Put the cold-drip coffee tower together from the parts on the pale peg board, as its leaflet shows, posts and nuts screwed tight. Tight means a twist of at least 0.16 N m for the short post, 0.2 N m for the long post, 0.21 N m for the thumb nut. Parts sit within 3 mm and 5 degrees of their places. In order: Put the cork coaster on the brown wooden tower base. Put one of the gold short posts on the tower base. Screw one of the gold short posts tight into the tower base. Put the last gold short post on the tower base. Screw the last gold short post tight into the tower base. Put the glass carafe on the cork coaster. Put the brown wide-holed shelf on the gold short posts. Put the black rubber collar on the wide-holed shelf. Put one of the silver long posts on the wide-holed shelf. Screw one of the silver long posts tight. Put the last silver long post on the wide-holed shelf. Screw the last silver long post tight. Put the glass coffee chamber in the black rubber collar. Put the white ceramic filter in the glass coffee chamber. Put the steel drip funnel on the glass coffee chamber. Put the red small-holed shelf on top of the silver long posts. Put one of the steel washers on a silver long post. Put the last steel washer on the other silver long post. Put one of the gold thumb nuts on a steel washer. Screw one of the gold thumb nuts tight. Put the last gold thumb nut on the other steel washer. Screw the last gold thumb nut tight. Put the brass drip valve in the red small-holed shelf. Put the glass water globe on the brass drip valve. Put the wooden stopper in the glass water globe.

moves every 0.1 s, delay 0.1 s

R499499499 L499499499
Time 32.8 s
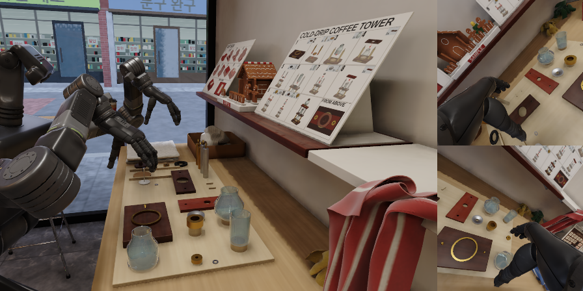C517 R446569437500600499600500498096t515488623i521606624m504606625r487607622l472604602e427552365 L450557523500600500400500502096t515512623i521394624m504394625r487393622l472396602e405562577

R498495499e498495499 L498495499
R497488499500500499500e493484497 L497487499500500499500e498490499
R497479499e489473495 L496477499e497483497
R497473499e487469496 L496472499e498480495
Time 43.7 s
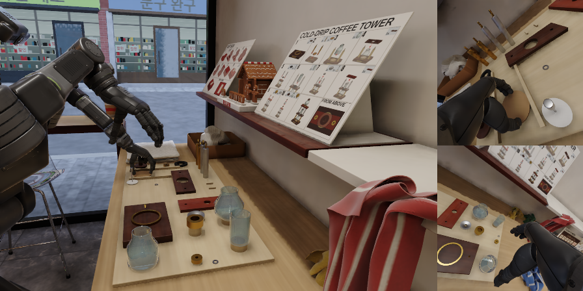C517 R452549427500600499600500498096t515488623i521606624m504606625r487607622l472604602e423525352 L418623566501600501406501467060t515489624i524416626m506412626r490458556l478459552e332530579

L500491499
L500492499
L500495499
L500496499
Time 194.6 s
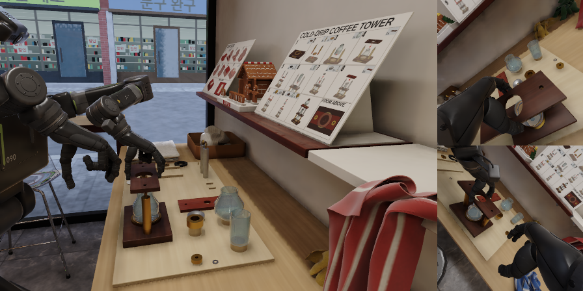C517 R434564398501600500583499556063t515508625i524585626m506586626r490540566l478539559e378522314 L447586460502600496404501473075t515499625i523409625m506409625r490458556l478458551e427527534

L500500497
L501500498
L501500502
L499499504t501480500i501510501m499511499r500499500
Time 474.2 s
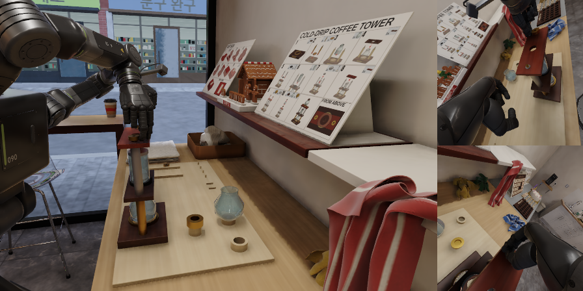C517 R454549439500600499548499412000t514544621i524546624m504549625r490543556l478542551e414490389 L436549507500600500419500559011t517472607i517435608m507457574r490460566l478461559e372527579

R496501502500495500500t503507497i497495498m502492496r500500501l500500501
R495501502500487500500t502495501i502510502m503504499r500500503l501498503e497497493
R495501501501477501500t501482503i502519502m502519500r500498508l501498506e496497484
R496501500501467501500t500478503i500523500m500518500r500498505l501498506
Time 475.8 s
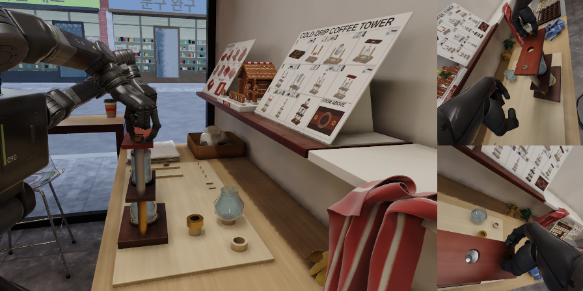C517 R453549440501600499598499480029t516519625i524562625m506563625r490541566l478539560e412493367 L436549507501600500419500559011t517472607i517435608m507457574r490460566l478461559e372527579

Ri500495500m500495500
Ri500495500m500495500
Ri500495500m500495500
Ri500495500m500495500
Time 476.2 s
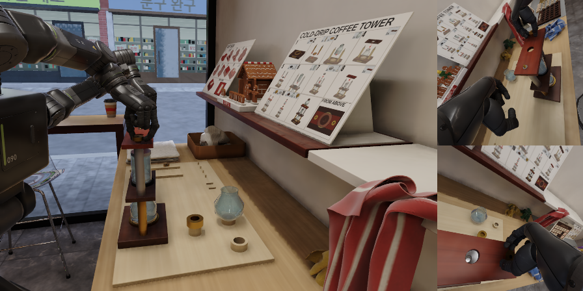C517 R453549439501600499598499480023t516519625i524556626m506557625r490541566l478539560e412493367 L436549507501600500419500559011t517472607i517435608m507457574r490460566l478461559e372527579

Ri500494500m500499500
Rt499510499i499498499m500497499
Rt500519496i498495497m499494496r500500497l501500498
Rt501527493i498493495m499490494
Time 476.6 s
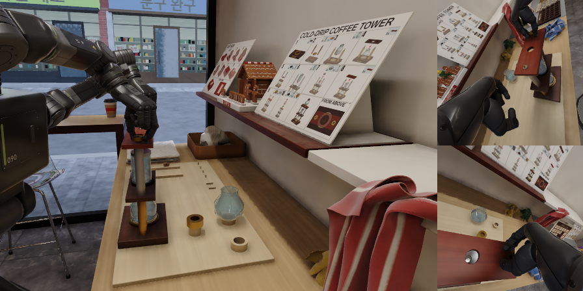C517 R453549440501600499598499480018t516520625i523550624m506557626r490541565l479539559e412493367 L436549507501600500419500559011t517472607i517435608m507457574r490460566l478461559e372527579

R500500498500507500500m499488494r500500497l501500497
R501499498500519500500t500525493i499495498m499486493r500500497
R501499498500527500500i499497499m499485493l501500498
R500499498500530500500t496518495i499497500m499484493r500500497l500500498
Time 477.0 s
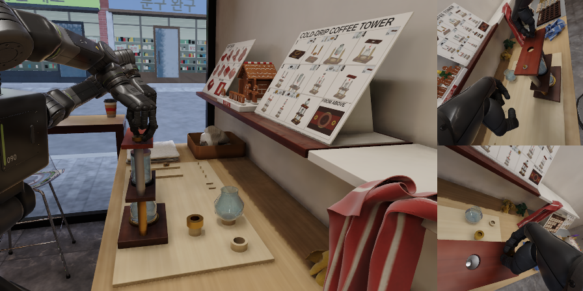C517 R454549440501600499591499459001t520535622i522546622m507555625r490540562l479539556e413491373 L436549507500600500419500559011t517472607i517435608m507457574r490460566l478461559e372527579

R497499498500531501500t497514495i499495499m499487494l500500498
R495498499500530501500t498514495m497488495r500501497l500500498e500495529
R495498500500529500500t499515495i498492498m496488495r500501497l500501498e499496528
R496499500500529500500m498487495l500501498e501499527
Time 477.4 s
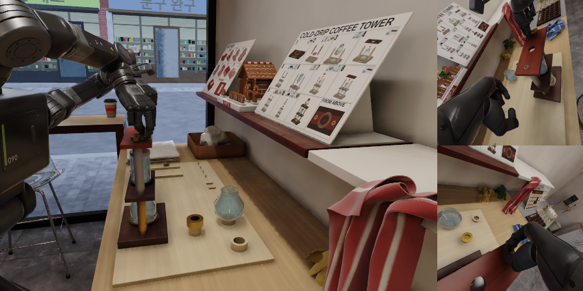C517 R454549439500600499565500424000t516540621i523548624m505552625r490541558l479540553e413489384 L436549507500600500419500559011t517472607i517435608m507457574r490460566l478461559e372527579

R496500501500522500500t501512496i497490496m500487494r500501498l500501498
R496500501500511500500t502512496i497488495m499486494
Rm496485494r500501499l500501499
Rt502513495m496485493r500501499
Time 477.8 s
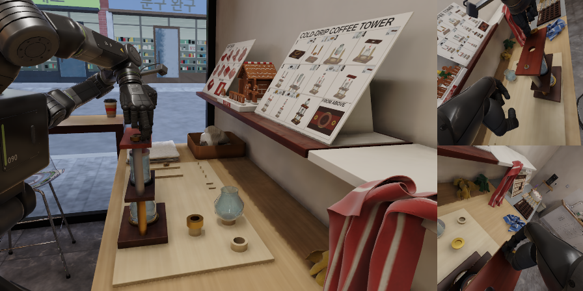C517 R454549439500600499548499412000t515542621i525545624m509551626r490542556l478541551e413489389 L436549507500600500419500559011t517472607i517435608m507457574r490460566l478461559e372527579

Rt502513495i495492496m496485493
R495501502500495501500t502510497i496495498m497489494r500500501l500500501
R495501502500487501500t502496501i499507501m500504498r500498503l500500503
R495501501500477501500t501482503i501521502m500517499r500498506l501498506
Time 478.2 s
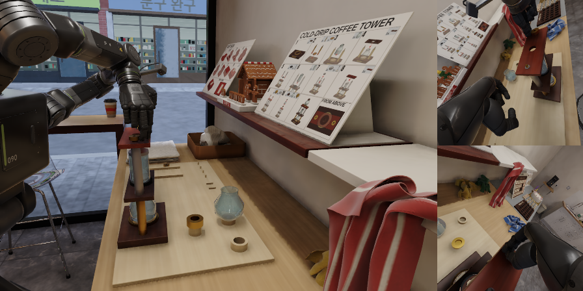C517 R454549439500600499555499417000t514543621i524548625m506552626r490542557l478541552e413489387 L436549507500600500419500559011t517472607i517435608m507457574r490460566l478461559e372527579

R495500500501467501500t501478503i501522501m500519499l501498506
R496499499501461500500t499480502i500519500m500518498
R498499498501460500500t498488501i499510500m500509500r500500502l500499503e498505464
R500499499500465500500t499497500i499505500m500503500r500500502l500500502
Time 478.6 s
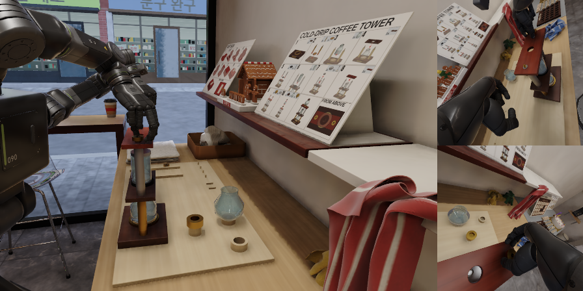C517 R453549439500600499590500456038t515520624i524571625m507574625r490540563l479539558e413491374 L436549507501600500419500559011t517472607i517435608m507457574r490460566l478461559e372527579

R500499499500474500500t500504500i500499500m500501501r500500504
R499500500500484500500t500504500i500494500m500495500
Rt499502500
Ri500494500m500495500
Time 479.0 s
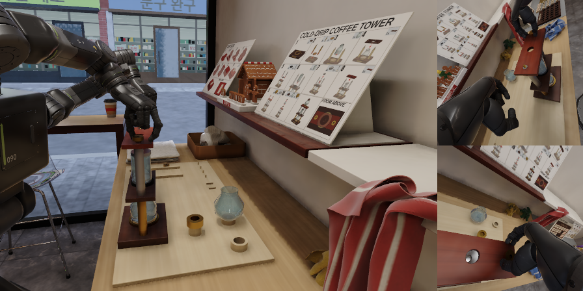C517 R453549440500600499598500480034t516520625i524567626m507571625r490540566l478539560e413493367 L436549507500600500419500559011t517472607i517435608m507457574r490460566l478461559e372527579

Ri500494500m500495500
Ri500494500m500495500
Ri500494500m500495500
Ri500494500m500495500
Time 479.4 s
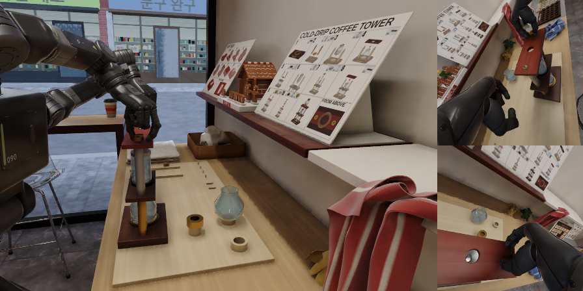C517 R453549440500600499598500480028t516519625i524560626m507565625r490540566l478539560e413493367 L436549507500600500419500559011t517472607i517435608m507457574r490460566l478461559e372527579

Ri500494500m500495500
Ri500493500m500495500
Ri500494500m500495500
Rm500495500
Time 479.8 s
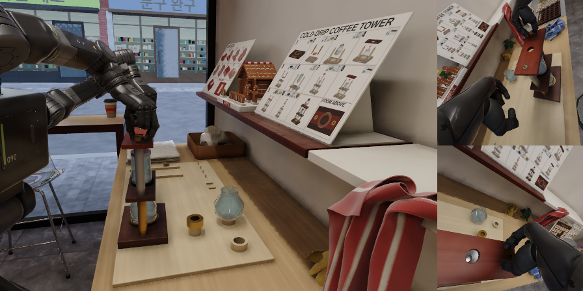C517 R453549439500600499598500480022t516519625i524553626m507559626r490540566l478539560e413493367 L436549507501600500419500559011t517472607i517435608m507457574r490460566l478461559e372527579

Rm500494500
Rt499509499i499495499m500498499r500500499
Rt500518497i498492497m499495497r500500497l501500498
Rt501526493i497490495m499491494
Rt501526493i497492496m499489494r500500497l501500497
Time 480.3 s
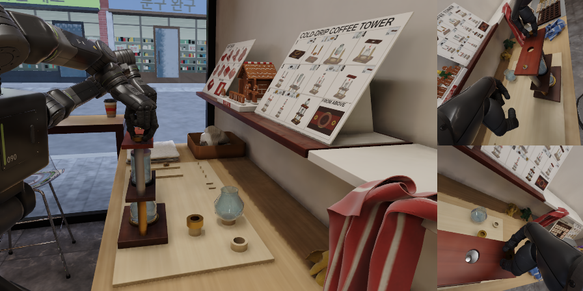C517 R453549440500600499598500480015t516522625i523546624m506558626r490540565l479539559e413493367 L436549507501600500419500559011t517472607i517435608m507457574r490460566l478461559e372527579

R501499498500507500500t501526493i497492497m499486494r500500497
R501499497500519500500m499486493r500500497l500500498
R501499497500527500500t500525493r500500497l500500498e499490526
R499499497500530500500t497521493i498494497m498486494r500500497l500500498
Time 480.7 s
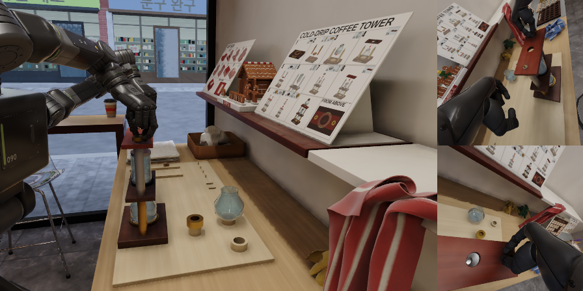C517 R453549440500600499593500463000t521534623i522542623m507556625r490540561l479539556e413491373 L436549507500600500419500559011t517472607i517435608m507457574r490460566l478461559e372527579

R497499498500530500500l500501498
R496499498500530500500r500501497l500501498
R495499500500530500500i497491496m500489495l500501498
R496499501500530500500l500501498
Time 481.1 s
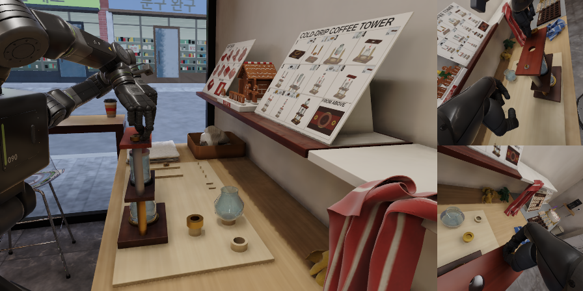C517 R454549439500600500569500427000t517538622i523546624m505552624r491541558l479540553e414490384 L436549507500600500419500559011t517472607i517435608m507457574r490460566l478461559e372527579

R496499502500522500500t500514495r499501499e500499522
Ri499489495m498488495l500501499
Rr499501499
Rm498487494r500502499
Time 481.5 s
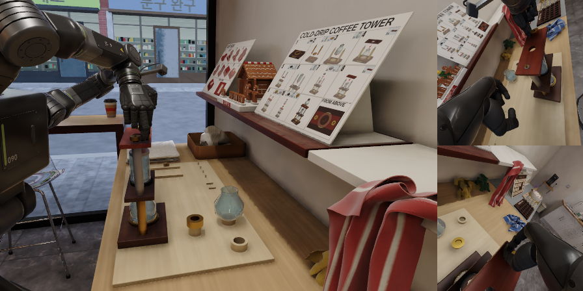C517 R454549439500600499548499413000t516538622i517547624m506553626r490542556l478542551e414489389 L436549507500600500419500559011t517472607i517435608m507457574r490460566l478461559e372527579

hold
R496501501500501501500m501489494
R496501501500497501500t502512496i503490496m503491495r500500501
R495501501500489500500t501501499i505499499m503503498r500498504l501498502
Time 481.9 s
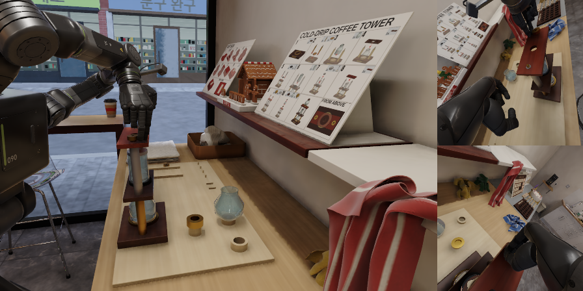C517 R454549439500600499548499412000t516539622i518548625m504550625r490543556l478542551e414489389 L436549507500600500419500559011t517472607i517435608m507457574r490460566l478461559e372527579

R495500501500479500500t500488502i503513501m501516500r500497508l501498506
R496499500501469501500t499482502i502522501m501520500r500499505l501498507
R497499498501463501500t498484502i501519501m500517500r500500503l500499505
R499499498501460500500t498489501i501514500m499510500r500500502e497505464
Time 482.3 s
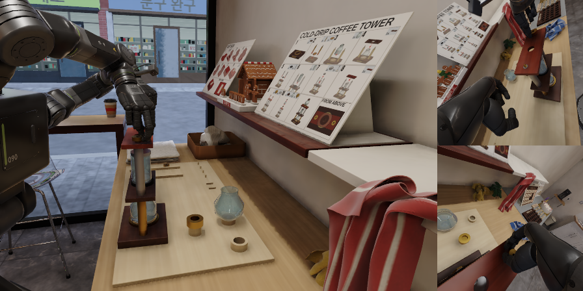C517 R453549440499600499576500435025t516526624i523564626m507568625r490541563l479539557e413490378 L436549507500600500419501559011t517472607i517435608m507457574r490460566l478461559e372527579

R500500499500464500500t499497500m499503500l500500502
R500499500500472499500m499499500r500500502
R499499500500482499500t499504500i500494500m500496500r500500502
R499499499500492500500t499502500i500495500m500496500
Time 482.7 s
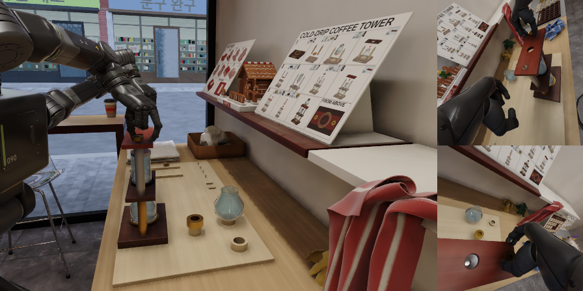C517 R453549439501600499597499476040t516519624i524573626m506574625r490541565l479539560e413493368 L436549507501600500419500559011t517472607i517435608m507457574r490460566l478461559e372527579

Rt499501500i500494500m500496500
Ri500494500m500496500
Ri500494500m500496500
Ri500494500m500496500
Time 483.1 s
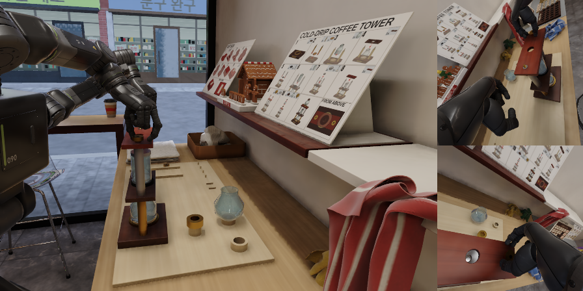C517 R453549439500600499598499480033t516519625i524564626m506568625r490541566l479539560e413493367 L436549507501600500419500559011t517472607i517435608m507457574r490460566l478461559e372527579

Ri500494500m500496500
Ri500494500m500496500
Ri500494500m500496500
Ri500493500m500496501
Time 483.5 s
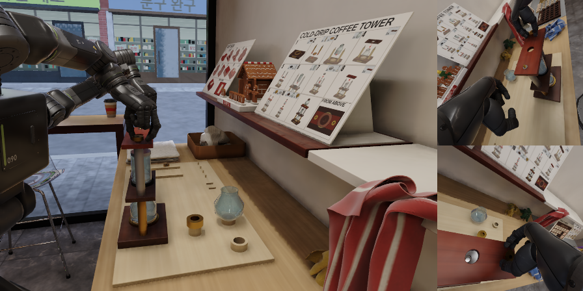C517 R453549439500600499598499480027t516518625i524557626m506563625r490541566l479539560e413493367 L436549507501600500419500559011t517472607i517435608m507457574r490460566l478461559e372527579

Rm500496500
Ri500496499m500495500
Rm500494500
Rm500495500
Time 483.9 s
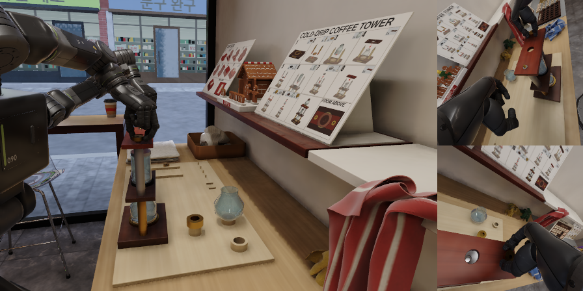C517 R453549439500600499598499480021t516518625i524550625m506558625r490541566l479539560e413493367 L436549507501600500419500559011t517472607i517435608m507457574r490460566l478461559e372527579

Rt499505500m500499500
Rt499513498i499496498m500497497r500500499l500500499
Rt500522496i498492497m500493496r500500497l500500497
Rt501527493i497490496m499489494l501500497
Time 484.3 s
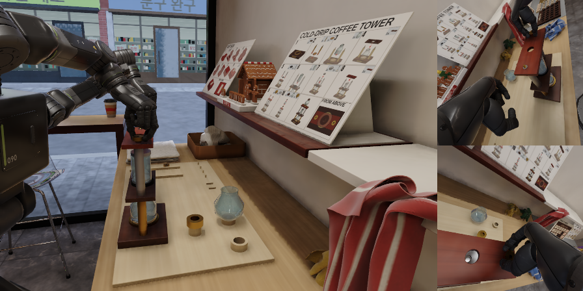C517 R453549440500600499598499480016t517521625i523547624m507557625r490541565l478539559e413493367 L436549507501600500419500559011t517472607i517435608m507457574r490460566l478461559e372527579

R500500498500505500500t500525493m499488494r500500497
R501500498500517500500t500525493i498492497m499486493r500500497l501501497
R501499498500526500500i498493497
R500499497500529500500t496519495i498495498m498484493r500500497l500500498e499490528
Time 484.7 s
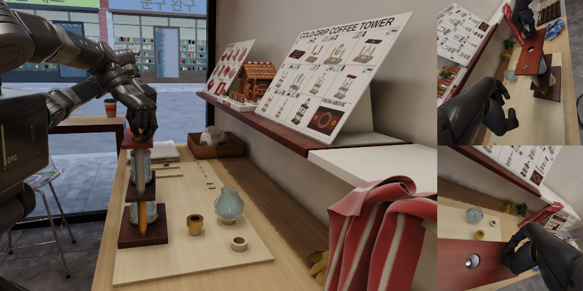C517 R454549440500600499592499460002t521532623i523542623m507555625r490541561l479540555e413492373 L436549507500600500419500559011t517472607i517435608m507457574r490460566l478461559e372527579

R498499498500530500500t497518494i497494497m498486494r500500497l500500498
R496499498500530500500l500500498
R495499499500529500500t499517494m501489495r500501498l500501498
R496499500500530500500m499488495l500501498
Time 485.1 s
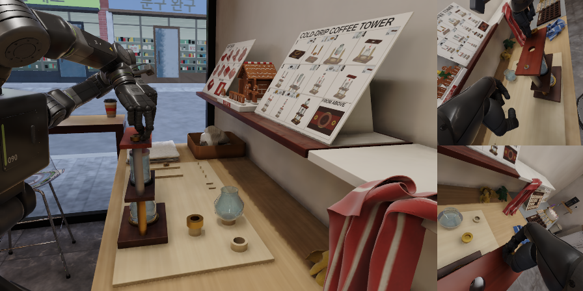C517 R454549439500600499567499425000t518536622i524544624m507551624r490541558l479540553e414490383 L436549507500600500419500559011t517472607i517435608m507457574r490460566l478461559e372527579

R496499502500525500500t500516494r499501498
R496499502500513500500t501516494m497487494r499501499l500501499
hold
Rm498486493r500502499
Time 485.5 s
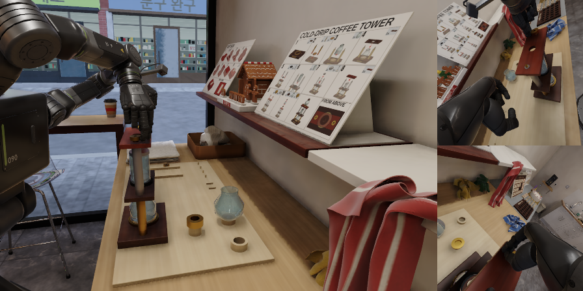C517 R454549439500600499548499412000t514541621i524545624m503550625r490542556l478542551e414490389 L436549507500600500419500559011t517472607i517435608m507457574r490460566l478461559e372527579

Rt503511496
Rt503511496
R496500502501499501500t503510496i496492496
R495500502501492501500t502502499i499500500m501497497r500499502l500499501e498498496
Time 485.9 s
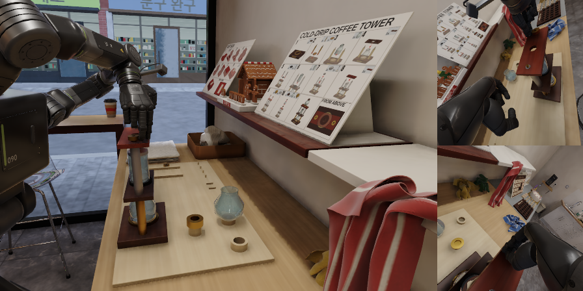C517 R454549439500600499549499413000t514542621i524545624m504549625r490543556l478542551e414490388 L436549507500600500419500559011t517472607i517435608m507457574r490460566l478461559e372527579

R495500501500483501500t501488502i500516502m502514500r500498506l501498503e497497489
R495500501500472500500t501480504i500525502m501517500r500499506l501498508e497498479
R496500500500464500500t500481503m501520500r500499504e498501469
R497499498501460500500t498485502i500514500m500515499r500500502e499505464
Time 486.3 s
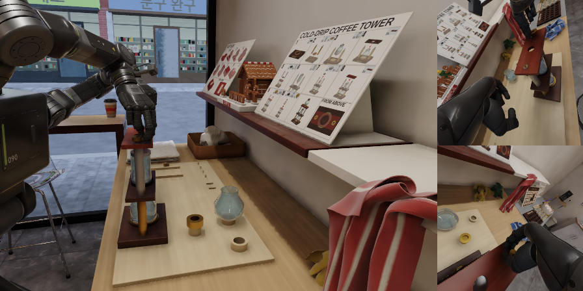C517 R453549440500600499578499437027t516525624i524567626m506567625r490542562l479539558e413489380 L436549507501600500419501559011t517472607i517435608m507457574r490460566l478461559e372527579

R499499498501462500500t499495500m500507500r500500502
R500499499500469500500t500499500m500501500r500500502
R500500500500478500500t500505499i500493499m500497500r500499503
R500499500500489500500t499503500m500495500
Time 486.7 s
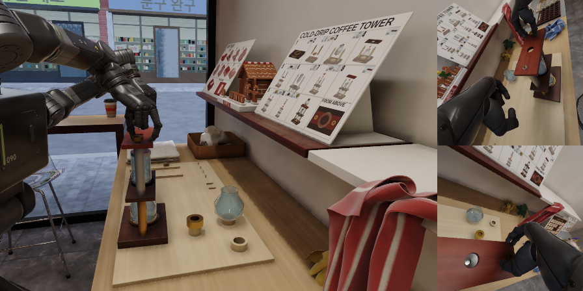C517 R453549440500600499598500478038t516519624i524571626m506574625r490541565l479540559e413493368 L436549507500600500419500559011t517472607i517435608m507457574r490460566l478461559e372527579

Rt499502500i499493500m500495500
Rt499501500i499495500m500495500
Ri500495500m500495500
Ri500494500m500495500
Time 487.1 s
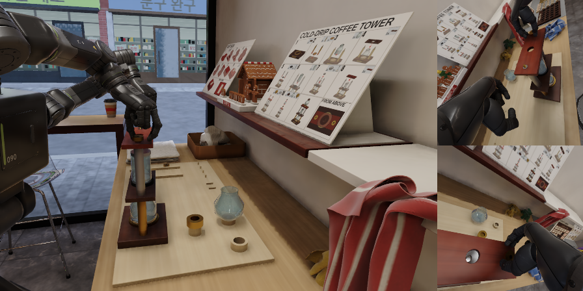C517 R453549440500600499598499481031t516519625i524562625m506567625r490540566l479540559e413493367 L436549507500600500419500559011t517472607i517435608m507457574r490460566l478461559e372527579

Ri500495500m500495500
Ri500495500m500495500
Ri500494500m500495500
Ri500494500m500495500
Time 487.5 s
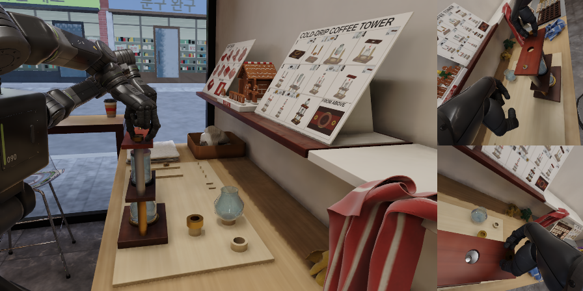C517 R453549440500600499598499481025t516518625i524555626m506561625r490540566l479540559e413493367 L436549507501600500419500559011t517472607i517435608m507457574r490460566l478461559e372527579

Ri500495500m500495500
Rm500495500
Rm500495500
Rt499506499i500497499m500499499
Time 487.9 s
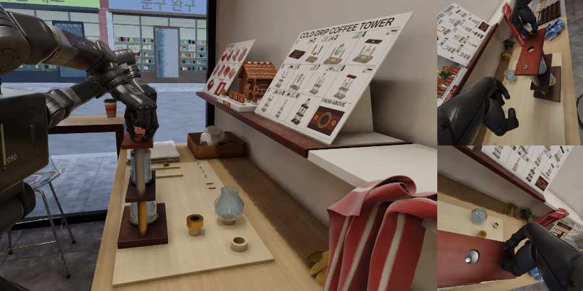C517 R453549440500600499598499481020t516518625i524551626m506556626r490540566l479540559e413493367 L436549507501600500419500559011t517472607i517435608m507457574r490460566l478461559e372527579

Rt500516497i498494497m500496497r500500499l500500499
Rt500524495i497491496m499492495r500500497l500500497
R500500498500503500500t501527493i497491496m499489494
R500499498500513500500i498493497r500500497
R501499498500524500500t500525493i498493497m499487494r500500497l501501498e499490524
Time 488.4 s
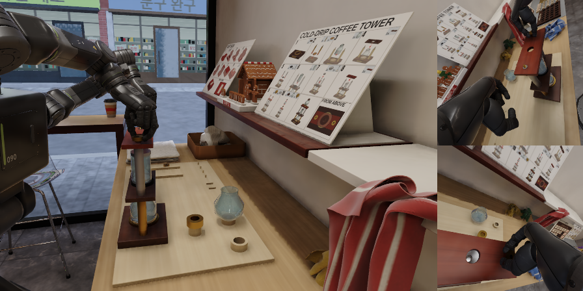C517 R453549440500600499597500477010t519525624i522544623m506556625r490540563l479540557e413493369 L436549507501600500419500559011t517472607i517435608m507457574r490460566l478461559e372527579

R500499497500529500500t495517495i498494497m499484493l501501498
R497499498500530500500t497513496i498493497m499488495r500500497l501501498
R496499499500530500500t498514495l500500498
R496499500500530500500t498515495m496488495r500501497l500500498
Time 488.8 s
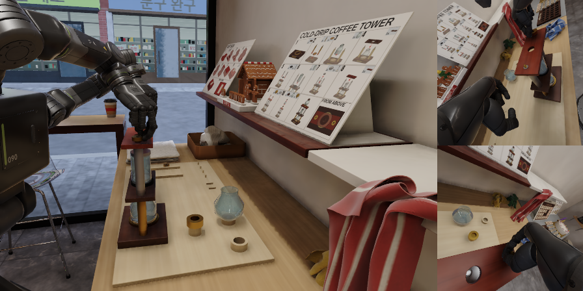C517 R454549439500600499580500440000t519536622i521545624m508553625r490540560l479541554e414490380 L436549507500600500419500559011t517472607i517435608m507457574r490460566l478461559e372527579

R496499500500530500500t499514495m498488495l500500498e500498528
R496500500500528500500r500501498l500501498e500499525
R496500501500517500500t500515495m499488494r499501498
Rm498487494
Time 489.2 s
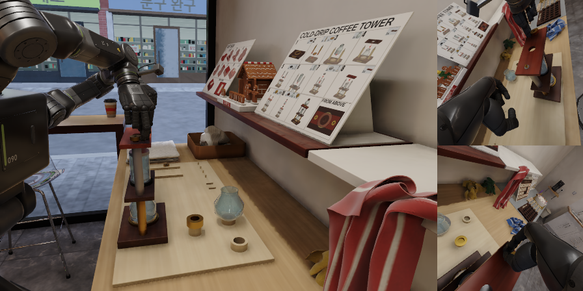C517 R454549439500600499550499413000t517537622i521546624m508552625r490541557l478541552e414490389 L436549507500600500419500559011t517472607i517435608m507457574r490460566l478461559e372527579

R495500501r500501499
Rt501515494m496487494r500501500
Rm496487494
R496500502500499501500
